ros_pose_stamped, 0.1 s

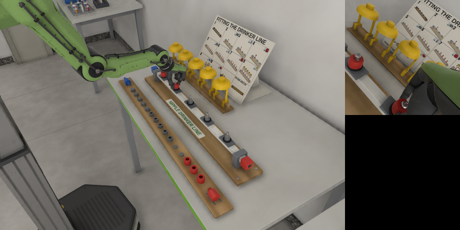R 589 -92 101, 0 4 -100, 100 9 0, 11, tips 14 28 124, 15 64 125, 7 45 63, -10 43 55. Base. Camera -48 -939 786, 45 63 -63, 78 -62 -7
pose: {position: {x: 0.5889, y: -0.0920, z: 0.1009}, orientation: {x: -0.674, y: -0.738, z: -0.014, w: 0.015}}
gripper: {position: 0.0112}
thumb: {thumb_x: 0.0140, thumb_y: 0.0282, thumb_z: 0.1238}
index: {index_x: 0.0150, index_y: 0.0642, index_z: 0.1255}
middle: {middle_x: 0.0069, middle_y: 0.0446, middle_z: 0.0627}
ring: {ring_x: -0.0099, ring_y: 0.0431, ring_z: 0.0552}
base: {forward: 0.0000, left: 0.0000, turn_left: 0.000}

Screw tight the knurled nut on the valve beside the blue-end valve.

pose: {position: {x: 0.5883, y: -0.0924, z: 0.1008}, orientation: {x: -0.716, y: -0.696, z: -0.042, w: 0.043}}
gripper: {position: 0.0000}
thumb: {thumb_x: 0.0162, thumb_y: 0.0411, thumb_z: 0.1206}
index: {index_x: 0.0170, index_y: 0.0497, index_z: 0.1212}
ring: {ring_x: -0.0099, ring_y: 0.0427, ring_z: 0.0555}
